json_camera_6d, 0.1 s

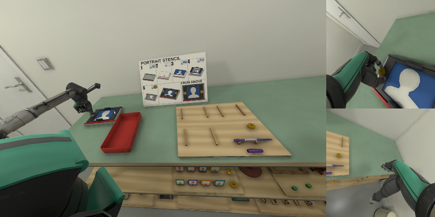R 453 18 150, 14 80 58, 64 -52 56, 96, tips 15 -12 123, 21 106 124, 4 106 125, -13 107 122, -28 104 102. L -460 33 700, 14 80 58, 80 25 -54, 17, tips 11 -25 124, 19 -68 126, 7 -45 69, -10 -42 62, -21 -40 56. Base. Head 41 26. Camera 409, -14 -80 -58
{"right": {"position": [0.453, 0.018, 0.150], "rotation": [-0.755, -0.292, 0.587, 0.640, -0.522, 0.564], "gripper": 0.096, "thumb": [0.015, -0.012, 0.123], "index": [0.021, 0.106, 0.124], "middle": [0.004, 0.106, 0.125], "ring": [-0.013, 0.107, 0.122], "little": [-0.028, 0.104, 0.102]}, "left": {"position": [-0.460, 0.033, 0.700], "rotation": [0.577, -0.545, 0.608, 0.804, 0.249, -0.540], "gripper": 0.017, "thumb": [0.011, -0.025, 0.124], "index": [0.019, -0.068, 0.126], "middle": [0.007, -0.045, 0.069], "ring": [-0.010, -0.042, 0.062], "little": [-0.021, -0.040, 0.056]}, "base": [0.000, 0.000, 0.000], "head": [0.715, 0.460]}

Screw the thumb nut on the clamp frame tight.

{"right": {"position": [0.453, 0.018, 0.151], "rotation": [-0.755, -0.292, 0.587, 0.640, -0.522, 0.564], "gripper": 0.096, "thumb": [0.015, -0.012, 0.123], "index": [0.021, 0.106, 0.124], "middle": [0.004, 0.106, 0.125], "ring": [-0.013, 0.107, 0.122], "little": [-0.028, 0.104, 0.102]}, "left": {"position": [-0.460, 0.033, 0.700], "rotation": [0.577, -0.545, 0.608, 0.804, 0.249, -0.540], "gripper": 0.007, "thumb": [0.015, -0.034, 0.122], "index": [0.016, -0.059, 0.124], "middle": [0.007, -0.045, 0.069], "ring": [-0.010, -0.042, 0.061], "little": [-0.021, -0.040, 0.056]}, "base": [0.000, 0.000, 0.000], "head": [0.713, 0.460]}
